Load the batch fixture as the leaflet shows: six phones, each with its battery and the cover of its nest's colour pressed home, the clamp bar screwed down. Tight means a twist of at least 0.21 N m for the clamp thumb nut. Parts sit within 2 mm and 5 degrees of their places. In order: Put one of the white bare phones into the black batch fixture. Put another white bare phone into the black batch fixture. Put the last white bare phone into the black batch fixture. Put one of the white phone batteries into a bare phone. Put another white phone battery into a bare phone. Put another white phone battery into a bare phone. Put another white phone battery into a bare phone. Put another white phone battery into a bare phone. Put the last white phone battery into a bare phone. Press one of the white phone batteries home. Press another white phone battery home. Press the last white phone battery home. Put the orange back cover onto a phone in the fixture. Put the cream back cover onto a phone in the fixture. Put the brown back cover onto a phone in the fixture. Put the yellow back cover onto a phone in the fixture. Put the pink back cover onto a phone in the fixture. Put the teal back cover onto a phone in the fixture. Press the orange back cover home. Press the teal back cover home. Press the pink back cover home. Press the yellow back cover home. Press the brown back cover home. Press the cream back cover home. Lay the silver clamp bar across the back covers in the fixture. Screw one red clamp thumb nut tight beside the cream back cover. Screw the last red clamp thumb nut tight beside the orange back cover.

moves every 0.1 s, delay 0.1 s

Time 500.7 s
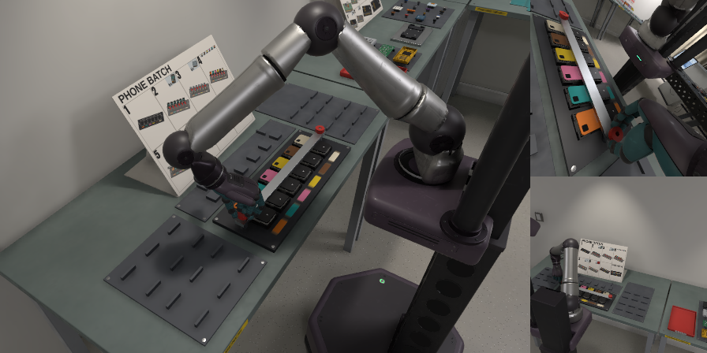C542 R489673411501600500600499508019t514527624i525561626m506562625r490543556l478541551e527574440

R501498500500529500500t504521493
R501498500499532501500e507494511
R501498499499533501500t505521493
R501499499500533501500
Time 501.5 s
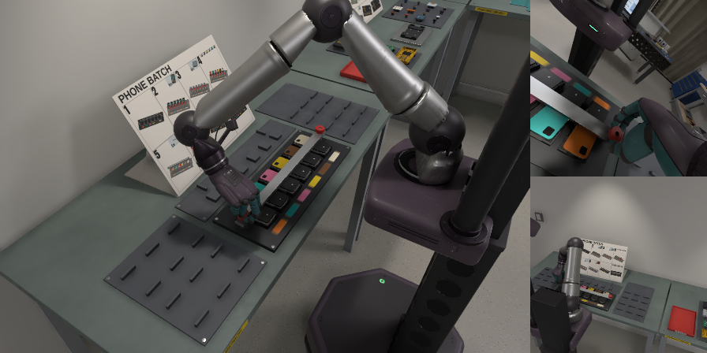C542 R489673411500600500582500443019t515527624i525561626m506562625r490543556l478541551e531571447

R501498501500533501500t504523493i496486495
R501498501500533501500t504526491i496484494m500488495
R501498501500533501500t505529489i496483493m500486494
R501499501500533500500t505530489i497482493e517485504
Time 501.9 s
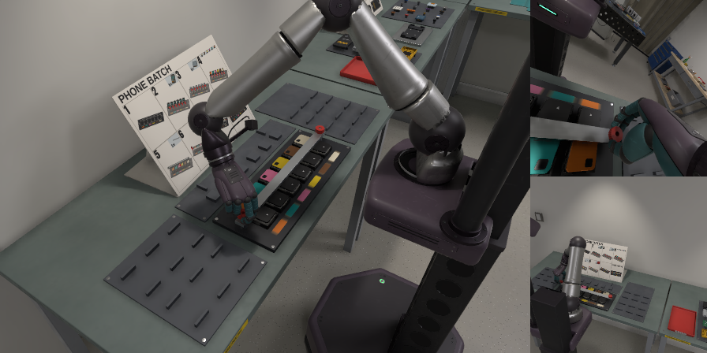C542 R489673411500600500556500417019t515527624i524561626m506562625r490543556l478541551e536566451

R501499502500533500500
R501499502500533500500
R502499502500533501500
R502498502500533501500
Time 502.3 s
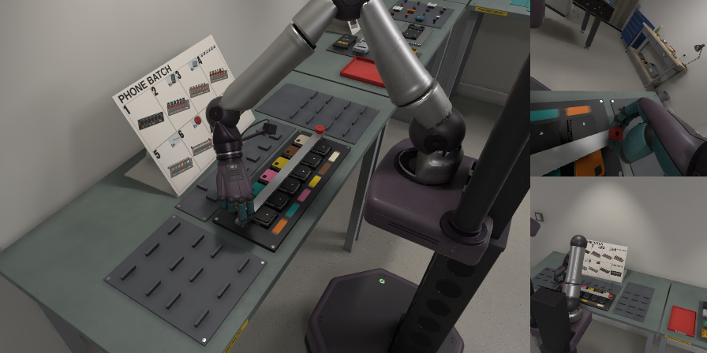C542 R488673411500600500521500402019t515528624i524561626m506562625r490543556l478541551e542562452

R502499502500533501500
R502499502500533500500
R502499502500533500500
R502499502500533500500e518487493
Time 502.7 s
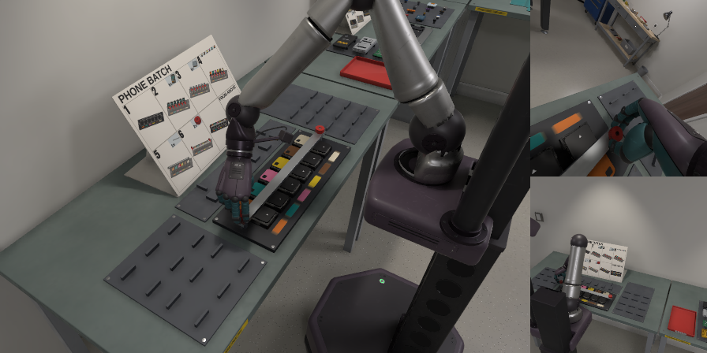C542 R488673411499600500483500401018t515528624i525561626m506562626r490543556l478541551e548557453

R502499502500533500500
R502499501501533500500
R502499501501533500500
R502498501501533501500i496481492m499485493
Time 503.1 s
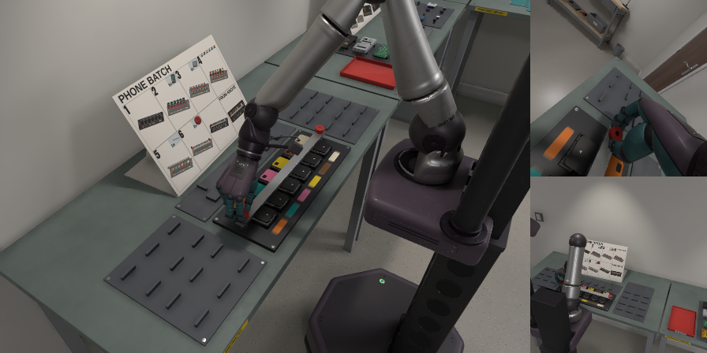C542 R488673411500600500448500414018t515528624i525561626m506562626r490543556l478541551e554553451

R502498501500533501500
R502499500500533501500
R503500500500532500500
R503499501501532499500
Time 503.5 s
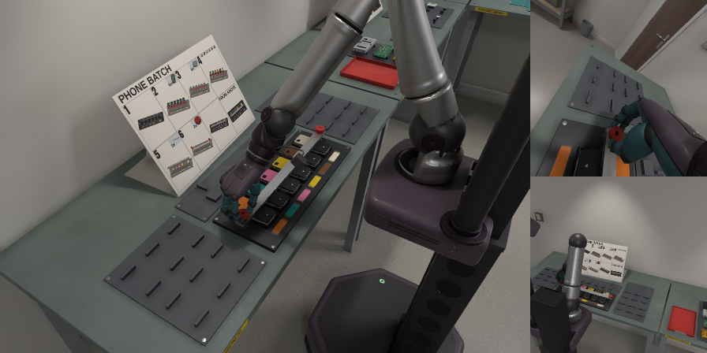C542 R488673411499600500420499440018t515528624i524561626m506562625r490543556l478541551e558551452

R502499501500532500500e496511525
R502499500501533500500e493509513
R502499500500533501500
R503499500500533500500
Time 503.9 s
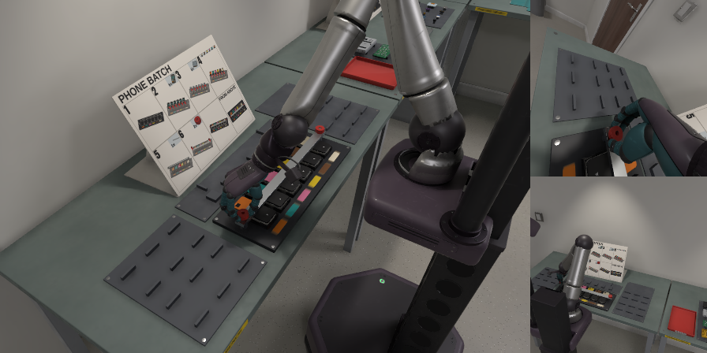C542 R488673411500600500404500473018t516528624i524562626m505562625r490543556l478541551e557554460

R503499499500533500500
R503499499500533500500
R502499499501533500500
R502499500501533500500
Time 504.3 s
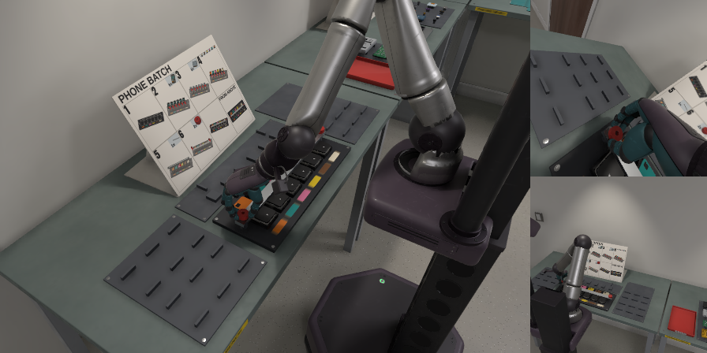C542 R488673411500600500401500510018t516529624i524562626m505562625r490543556l478541551e553555457

R502499500501532500500
R502499500500532500500
R502499500500532500500
R502500500500533500500
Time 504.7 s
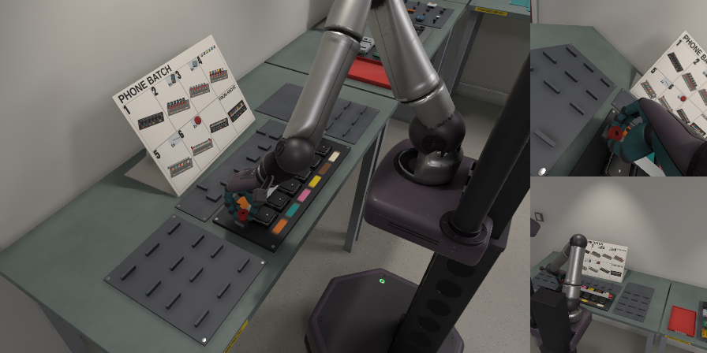C542 R488673412500600501411499546018t516528624i524562626m505561625r490543556l478541551e548557451

R502500500500533499500
R502500500500533499500
R502499499500533500500
R502499499500533500500t502529489i496480492
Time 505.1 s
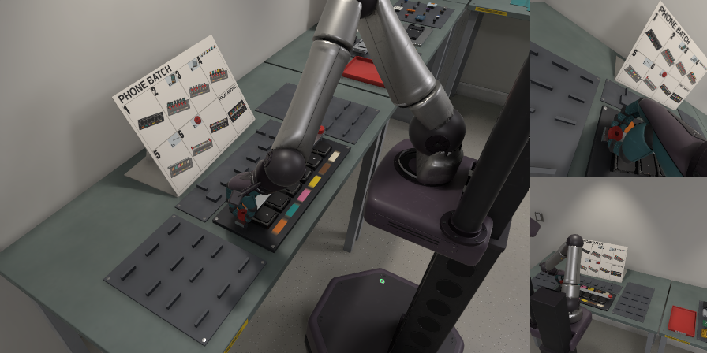C542 R488673412500600500434500575018t516528624i524561626m505561625r490543556l478541551e542560446

R502499499500533500500
R502499500500533500500
R503499500500533500500
R503499500500533500500
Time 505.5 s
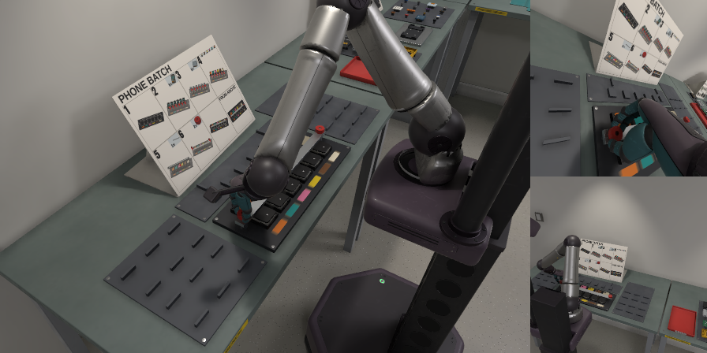C542 R488673412500600500467500594018t516528624i524561626m505561625r490543556l478541551e537564442

R502500500500533499500
R502500500500532499500
R502500500500532500500
R502499500500532500500
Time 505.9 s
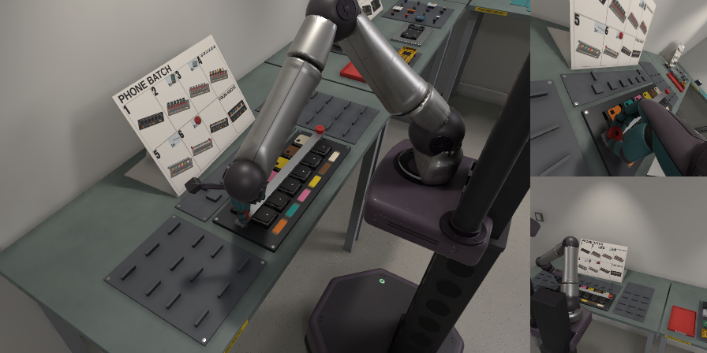C542 R488673412501600500504500600018t516528624i524561626m505561625r490543556l478541551e532568440

R502500500500533500500
R502499499500531500500
R502499499500527500500
R502499499499521500500
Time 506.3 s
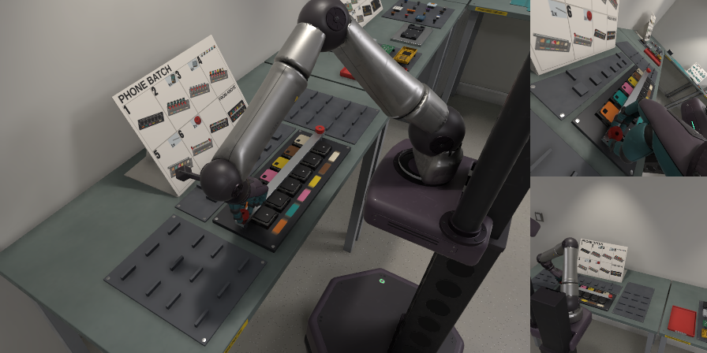C542 R489673411501600500539499592018t516528624i524561626m505561625r490543556l478541551e529572439

R502499499499516500500
R502499499499510500500
hold
hold
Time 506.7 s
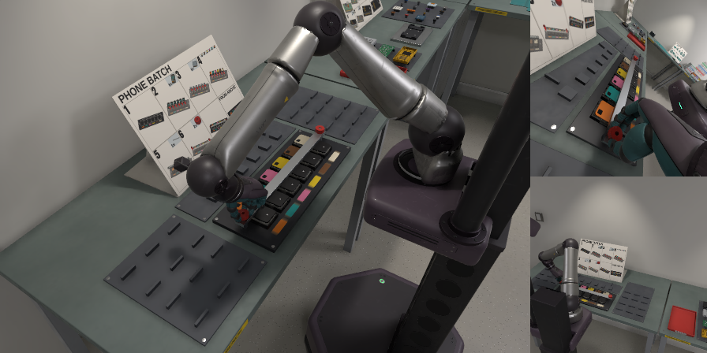C542 R489673411501600500558499582018t516528624i524561626m505561625r490543556l478541551e527574439

hold
Rt501529489m500487495
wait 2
Rt500515496i498490497m500493497
Rt501500500i500499500m500500499
Rt500498500i500502500m500502500
Rt500496500i500504500m500504500
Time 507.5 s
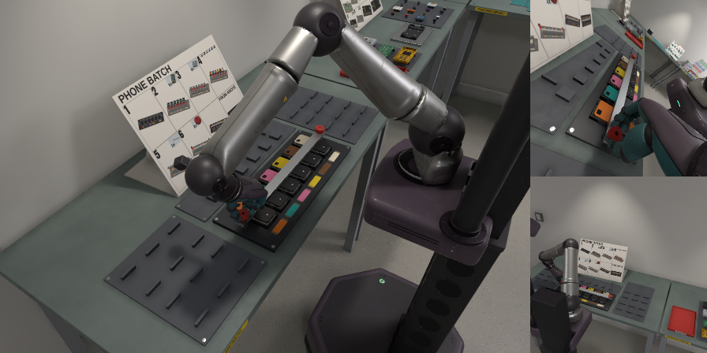C542 R489673411501600500559499580021t516526624i525563626m506562626r490543556l478541551e527575439

R501500500t499491500i499511499m500511500r500499502l500499501
Rt499485500i499516499m500516500r501497503l501498505
Rt499491500i499514499r500498506l500499504
Ri500506500r500499504l500499503
